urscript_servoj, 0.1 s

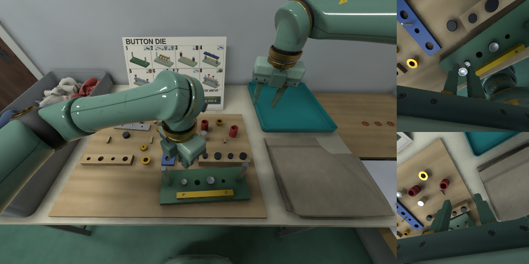R joints 123 36 -112 91 -102 99 -145, 542 -200 198, 0 0 -100, -26 -97 0, 44. L joints 82 19 -74 118 131 -137 -79, 382 38 128, -1 1 -100, -72 -70 0, 16. Torso joints 268. Base. Head 0 50. Camera 172 0 498, 64 0 -77, 0 -100 0
servoj([2.1421, 0.6295, -1.9461, 1.5917, -1.7856, 1.7209, -2.5224]) # right
rq_move(154) # right
servoj([1.4384, 0.3248, -1.2904, 2.0518, 2.2861, -2.3872, -1.3837]) # left
rq_move(217) # left
set_torso([0.268])
set_base([0.000, 0.000, 0.0000])
set_head([-0.0019, 0.8742])

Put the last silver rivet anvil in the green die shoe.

servoj([2.1402, 0.6292, -1.9456, 1.5934, -1.7868, 1.7183, -2.5188]) # right
servoj([1.3841, 0.1265, -1.3259, 1.9174, 2.1697, -2.3721, -1.3684]) # left
rq_move(254) # left
set_head([-0.0030, 0.8742])
